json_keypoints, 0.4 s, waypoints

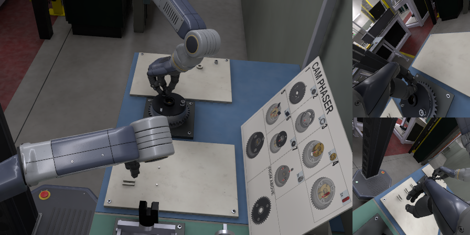R 388 -238 113, 0 0 -100, -34 94 0, 10, tips 15 35 125, 23 59 125, 6 60 125, -10 40 66, -21 39 60. L 433 87 74, 1 -1 -100, 87 -50 1, 2, tips 16 -38 125, 24 -52 125, 7 -58 126, -10 -43 56, -22 -42 51. Base. Camera 487 -793 802, -1 73 -69, 100 6 4
{"right": {"points": [387.7, -239.0, 233.1, 393.3, -252.5, 113.0, 383.1, -224.4, 113.1], "thumb": [14.8, 34.6, 124.7], "index": [23.4, 59.3, 125.4], "middle": [6.3, 59.8, 125.5], "ring": [-9.5, 40.1, 65.8], "little": [-21.0, 38.8, 59.8]}, "left": {"points": [432.7, 88.1, 194.0, 443.0, 81.8, 74.1, 423.8, 92.8, 73.9], "thumb": [16.5, -37.6, 124.5], "index": [23.6, -51.6, 124.5], "middle": [6.6, -57.9, 125.9], "ring": [-10.4, -42.7, 55.8], "little": [-21.9, -41.8, 50.6]}, "base": [0.0, 0.0, 0.000]}

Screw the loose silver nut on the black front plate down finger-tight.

{"right": {"points": [386.9, -238.2, 233.8, 392.7, -252.1, 113.7, 382.3, -223.4, 113.8], "thumb": [15.0, 35.3, 124.7], "middle": [6.4, 59.7, 125.5], "ring": [-9.6, 40.2, 65.3], "little": [-20.8, 38.7, 59.9]}, "left": {"points": [430.8, 86.3, 198.9, 444.6, 77.9, 79.0, 417.9, 93.5, 78.8], "thumb": [16.6, -34.1, 124.6], "index": [23.4, -56.9, 124.3], "middle": [6.6, -61.9, 125.9], "ring": [-10.6, -42.9, 55.5], "little": [-21.1, -41.0, 51.2]}, "base": [-0.1, 0.0, 0.000]}
